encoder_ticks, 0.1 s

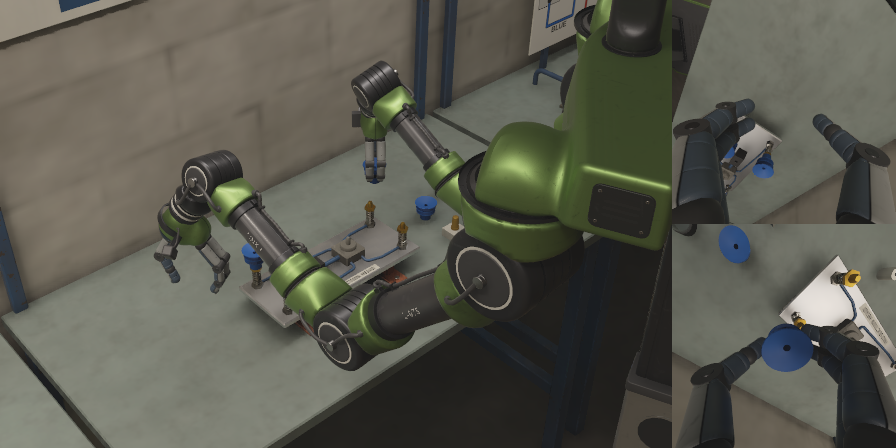R joints 19 23 98 -24 -92 -145, 579 -437 177, -3 5 -100, -47 88 5, 34, tips 0 -25 144, 12 26 146, -12 26 146. L joints -18 37 80 -16 -84 -155, 689 54 206, -7 -1 -100, 98 17 -7, 64, tips 0 41 145, 12 -40 146, -12 -40 146. Torso joints 651. Base. Camera -142 1070 1284, 38 -70 -60, -89 -46 -2
2268,2311,3160,1776,1006,403,34,0,-25,144,12,26,146,-12,26,146,1848,2468,2956,1867,1093,281,64,0,41,145,12,-40,146,-12,-40,146,651,0,0,2048

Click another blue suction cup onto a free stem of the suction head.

2240,2302,3199,1776,968,399,19,0,-1,134,12,5,139,-12,5,139,1848,2468,2956,1867,1093,282,64,0,41,145,12,-40,146,-12,-40,146,651,0,0,2048
